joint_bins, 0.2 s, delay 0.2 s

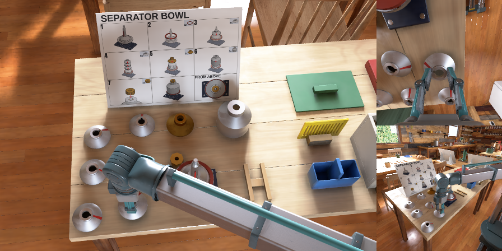R joints 32 85 155 197 0 -85 -26, 732 -435 849, 0 0 -100, 12 99 0, 36. Torso joints 664. Camera 652 -24 1942, -8 -50 -86, -99 11 2

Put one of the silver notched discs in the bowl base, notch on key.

134 139 121 120 128 117 207 0 128
